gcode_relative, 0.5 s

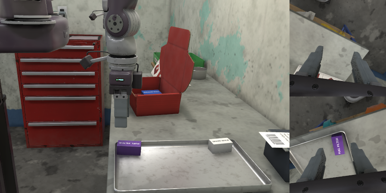R 276 -350 101, 0 0 -100, 27 96 0, 54. L 337 348 181, 1 1 -100, -14 99 0, 60. Base. Camera 176 -943 358, 24 92 -32, 97 -24 3

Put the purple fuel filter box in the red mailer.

T1 G91 G1 X16.1 Y-6.5 Z-39.8 A0.1 B-0.2 C-0.7 S49.4
T2 G91 G1 X-0.4 Y0.1 Z0.1
